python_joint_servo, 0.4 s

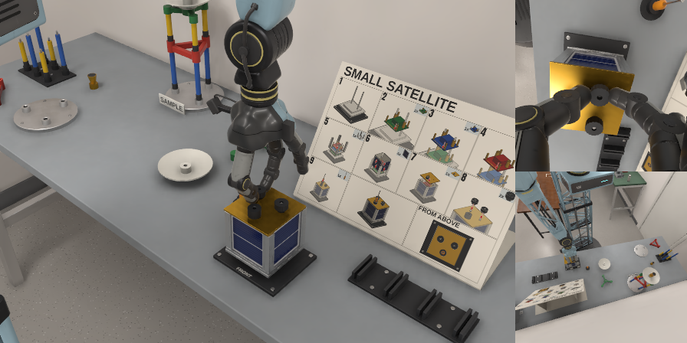R joints 47 63 8 124 49 -10 -81, 412 -293 153, 0 -1 -100, 98 -20 0, 18, tips 0 -23 175, 30 100 174, 0 18 177, -30 97 175. Torso joints 858. Base. Camera -328 -623 774, 74 33 -59, 41 -91 0
arm.servo_j([0.825, 1.094, 0.137, 2.160, 0.856, -0.168, -1.411])
arm.gripper.move(0.018)
arm.move_thumb(0.000, -0.023, 0.175)
arm.move_index(0.030, 0.100, 0.174)
arm.move_middle(0.000, 0.018, 0.177)
arm.move_ring(-0.030, 0.097, 0.175)
torso.move(0.858)
base.move(0.000, 0.000, 0.000)

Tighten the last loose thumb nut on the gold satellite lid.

arm.servo_j([1.019, 1.135, 0.327, 2.156, 1.175, -0.316, -0.901])
arm.gripper.move(0.003)
arm.move_thumb(0.000, -0.003, 0.167)
arm.move_index(0.030, 0.099, 0.175)
arm.move_middle(0.000, -0.014, 0.162)
arm.move_ring(-0.030, 0.094, 0.176)
